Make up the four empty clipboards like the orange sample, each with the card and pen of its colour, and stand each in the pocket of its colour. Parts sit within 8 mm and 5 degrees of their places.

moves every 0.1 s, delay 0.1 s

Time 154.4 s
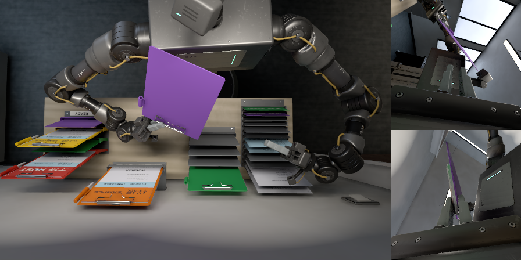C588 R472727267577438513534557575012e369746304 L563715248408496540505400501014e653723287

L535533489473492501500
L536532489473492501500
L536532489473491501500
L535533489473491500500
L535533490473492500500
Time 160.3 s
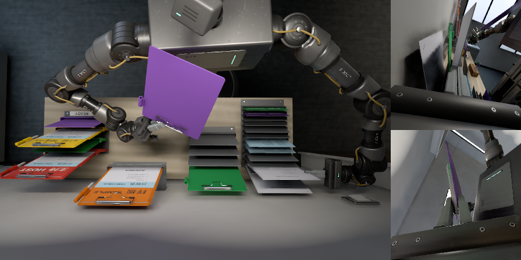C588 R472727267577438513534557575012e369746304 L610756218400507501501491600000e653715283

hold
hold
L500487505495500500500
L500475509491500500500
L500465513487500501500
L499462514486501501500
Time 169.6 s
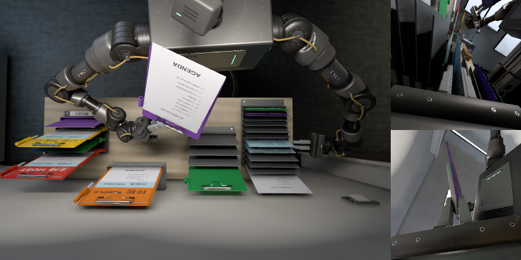C588 R472727267577438513534557575012e369746304 L612797246400507503501474596014e651735291

L496500500
hold
L500498499
L500488498
L500474495
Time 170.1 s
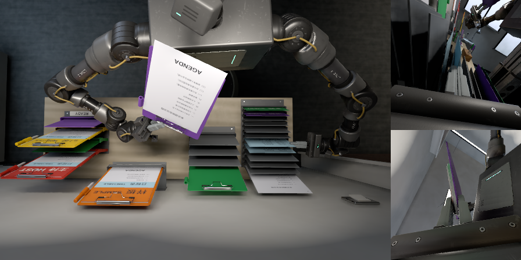C588 R472727267577438513534557575012e369746304 L610796245400507503501474597000e652734292

L501461493499500500500
L500452491498500500500
L499446491
L497443490
L492450492505501501500
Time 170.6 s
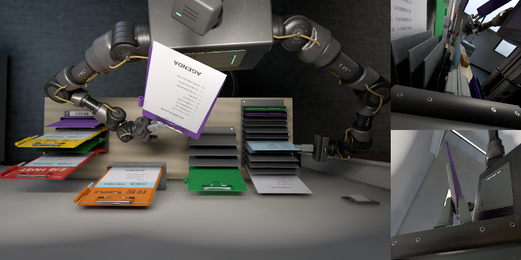C588 R472727267577438513534557575012e369746304 L610775241400507502501476597000e660720298

L484458493512501502500
L474466494522501503500
L466470495530501504500e497514502
L459470495537501504500e494525502
L454468496542501505500
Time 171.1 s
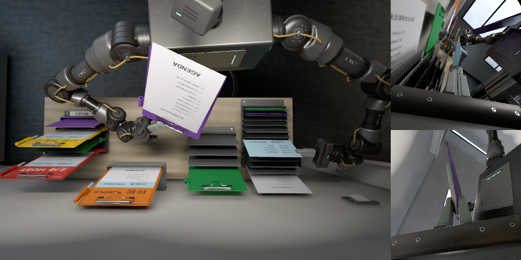C588 R472727267577438513534557575012e369745304 L598756238400502505504445584000e661722300

L452465495543501505500
L452464495543501505500
L452464494544501505500
L452465494544501506500
L451464493544501506500
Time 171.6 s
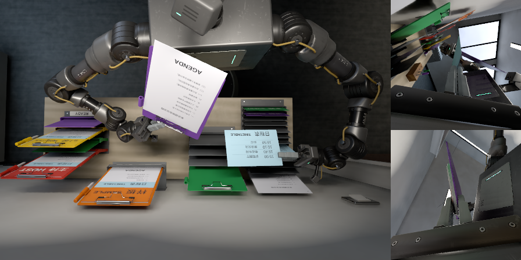C588 R472727267577438513534557575012e369745304 L573739236401491505510403523000e653741301

L452465493544501505500
L451465494545501505500
L451465496544502505500
L448467500543504503500
L445469506541507501500
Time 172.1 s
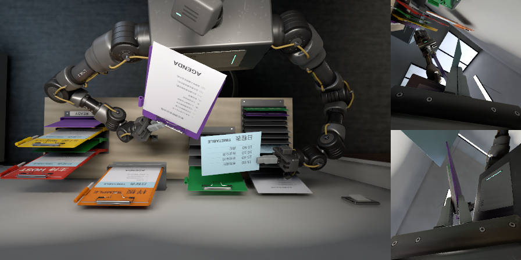C588 R472727267577438513534557575012e369745304 L546720233402482496517419443000e637756293

L443474515537511498500
L443480523531516496500
L443486531524520494500
L444490536519523493500
L447492538515524492500
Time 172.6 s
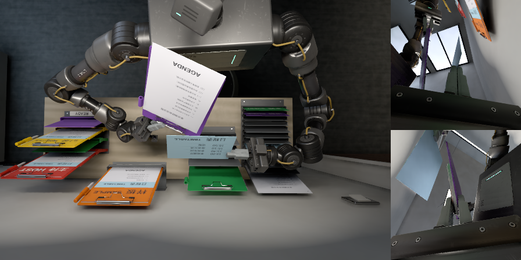C588 R472727267577438513534557575012e369745304 L520711244402488513494454411000e618755274

L452494537513524493500
L463496530510519494500
L474498522507513496500
L488503513504507498500
L498508508
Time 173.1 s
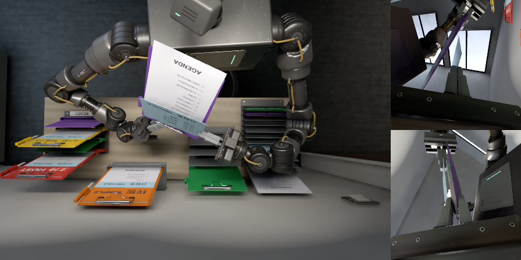C588 R472727267577438513534557575012e369745304 L500709259410493543460474412000e602752263

L503510505
L503509504
L501505503
hold
hold
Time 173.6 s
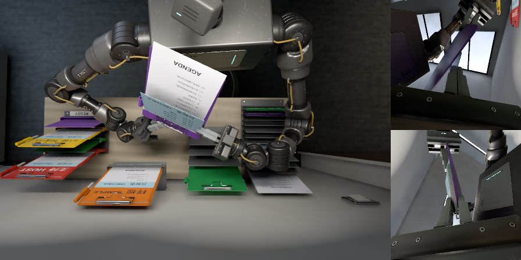C588 R472727267577438513534557575012e369745304 L501712261410492543460474412000e603754265

hold
L501500500
hold
hold
L501500500
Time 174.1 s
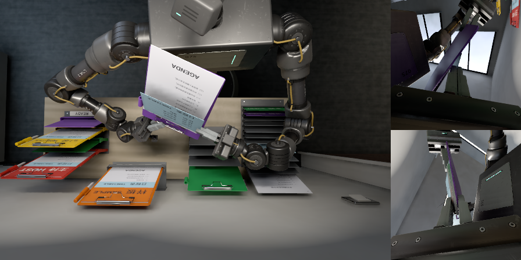C588 R472727267577438513534557575012e369745304 L501713261410492543460474412000e603754265

hold
hold
hold
L500500500500500500510
L500500500500500500508
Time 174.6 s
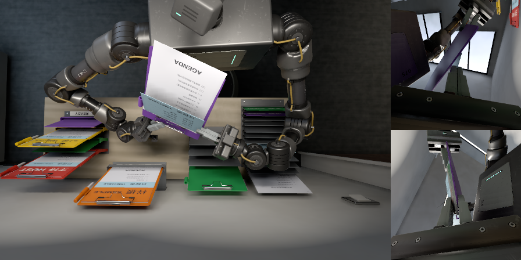C588 R472727267577438513534557575012e369745304 L501713261410492543460474412000e604754265

hold
hold
L505498499
L514494495
L523491490498500502500
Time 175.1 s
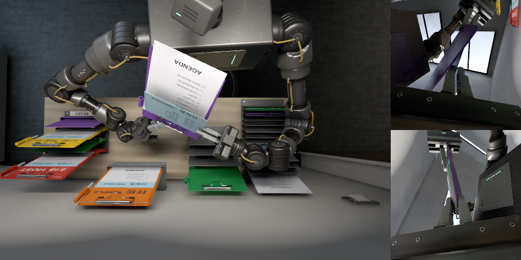C588 R472727267577438513533557575012e369745304 L503712260410492543460474412006e605753265

L528491487494499507500
L534492486489497513500
L542492482485495519500
L550496482481495522508
L554503487477494521500
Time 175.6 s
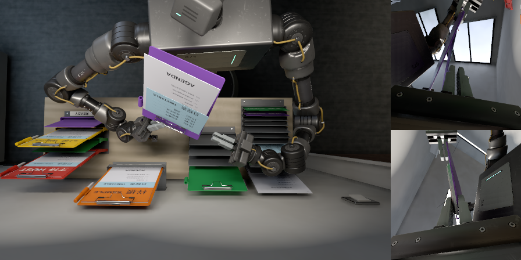C588 R472727267577438513534557575012e369745304 L519708253411481541472453416006e617753271

L556515494473493518500
L555526502470492514500
L553536509470491510500
L550541514470491507500
L548544517471490505500
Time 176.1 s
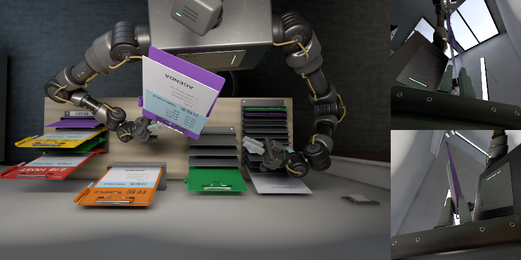C588 R472727267577438513534557575012e369745304 L547719252411477539498415447014e640748287

L546545518471490503500
L545546518471490503500
L544545517471490503500
L544546517471490503500
L544545518471490502500
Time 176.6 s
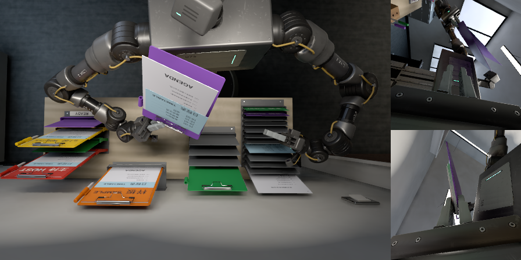C588 R472727267577438513534557575012e369745304 L572745261405490530510401501014e659735306

L545545518471490502500
L545545517471490503500
L545546517471490503500
L545546517471490503500
L544546517470490502500
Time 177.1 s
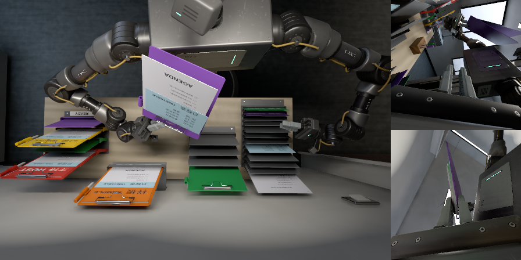C588 R472727267577438513534557575012e369745304 L593765269401496516511411545014e665725316

L543547517470490502500
L540549517470491502500
L537552516470493502500
L529554514471495500500
L519555512473497498500e487531494
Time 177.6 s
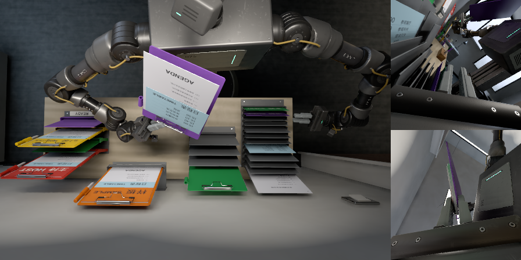C588 R472727267577438513534557575012e369745304 L615793278400497502503450587014e663729312

L509550510478499498500e486533499
L503540508483500498500e487530501
L499526504489500498500
hold
hold
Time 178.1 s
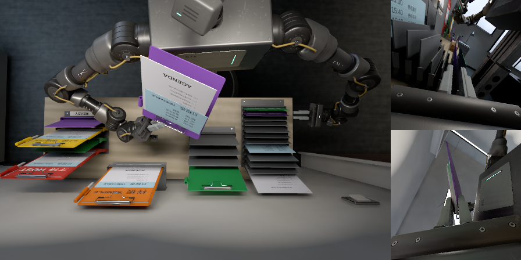C588 R472727267577438513534557575012e369746304 L618810281400500501501474597014e658741312

L499500500
hold
hold
hold
L499500499
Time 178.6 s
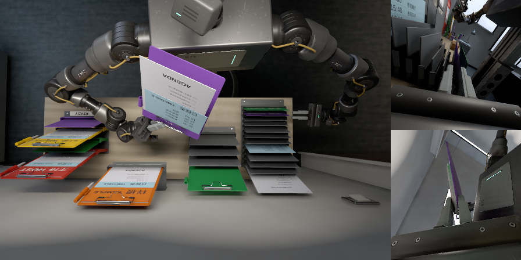C588 R472727267577438513534557575012e369746304 L618810281400500501501474597014e658741312

hold
hold
hold
L498486498505500501500
L496471495511499501500
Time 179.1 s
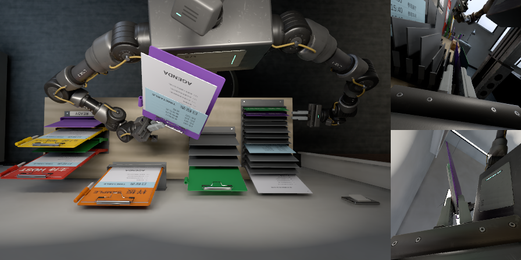C588 R472727267577438513534557575012e369746304 L617808281400500501501472596014e659739313

L492456491517500501500
L486448488522501501500
L476445485525504500500
L467446483527506499500
L460449482527508498500
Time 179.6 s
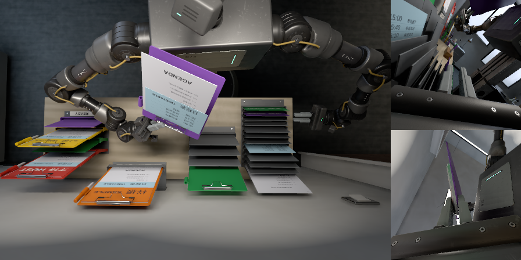C588 R472727267577438513534557575012e369746304 L610786276400499503503442582014e666723317

L457452482527509498500
L456454482526510498500
L455455481526510497500
L454455481526510497500
L454455481527510497500
